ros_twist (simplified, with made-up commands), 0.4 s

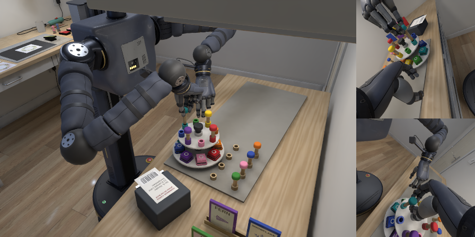R 406 -87 975, -3 4 -100, -14 99 4, 15, tips 16 31 124, 23 65 126, 6 58 125, -10 43 56, -22 42 51. L 372 65 876, 0 0 -100, -58 81 0, 41, tips 16 -19 124, 23 -74 125, 6 -75 125, -10 -41 66, -22 -38 59. Base. Camera 838 -717 1479, -49 66 -58, 82 57 -4

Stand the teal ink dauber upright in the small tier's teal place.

right_twist: {linear: {x: 0.003, y: 0.001, z: -0.002}, angular: {x: 0.00, y: 0.00, z: -0.01}}
right_gripper: {position: 0.000}
right_thumb: {thumb_x: 0.000, thumb_y: 0.000, thumb_z: 0.000}
right_index: {index_x: 0.000, index_y: 0.000, index_z: 0.000}
right_middle: {middle_x: 0.000, middle_y: 0.000, middle_z: 0.000}
right_ring: {ring_x: 0.000, ring_y: 0.000, ring_z: 0.000}
right_little: {little_x: 0.000, little_y: 0.000, little_z: 0.000}
left_twist: {linear: {x: 0.000, y: 0.000, z: 0.000}, angular: {x: 0.00, y: 0.00, z: 0.00}}
left_gripper: {position: 0.041}
left_thumb: {thumb_x: 0.000, thumb_y: 0.000, thumb_z: 0.000}
left_index: {index_x: 0.000, index_y: 0.000, index_z: 0.000}
left_middle: {middle_x: 0.000, middle_y: 0.000, middle_z: 0.000}
left_ring: {ring_x: 0.000, ring_y: 0.000, ring_z: 0.000}
left_little: {little_x: 0.000, little_y: 0.000, little_z: 0.000}
cmd_vel: {linear: {x: 0.000, y: 0.000}, angular: {z: 0.000}}
